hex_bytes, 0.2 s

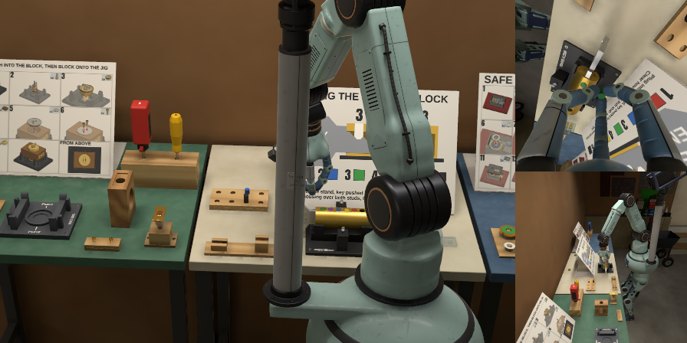R 134 1044 1618, 10 100 -1, 7 0 100, 7, tips 0 -11 145, 11 6 145, -10 6 145. Base. Camera 1163, 0 53 85, 100 -1 0

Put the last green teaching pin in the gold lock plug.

66D78E82C7FA7F97F3FFF800800800800800800800800800800800800
